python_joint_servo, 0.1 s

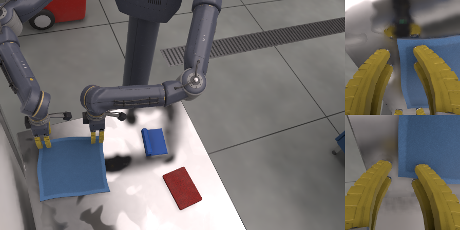R joints 74 32 -84 76 -134 102 -100, 688 -236 891, 0 0 -100, 93 36 0, 37. L joints 70 6 -80 75 -148 112 142, 619 -58 890, 0 0 -100, 93 36 0, 37. Camera 1274 132 2069, -57 6 -82, -15 97 18
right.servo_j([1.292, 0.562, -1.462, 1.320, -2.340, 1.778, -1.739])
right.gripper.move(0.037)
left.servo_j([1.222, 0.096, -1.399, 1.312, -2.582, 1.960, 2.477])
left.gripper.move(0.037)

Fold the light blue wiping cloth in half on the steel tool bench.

right.servo_j([1.266, 0.554, -1.461, 1.303, -2.345, 1.749, -1.743])
right.gripper.move(0.036)
left.servo_j([1.220, 0.096, -1.442, 1.299, -2.542, 1.900, 2.524])
left.gripper.move(0.036)
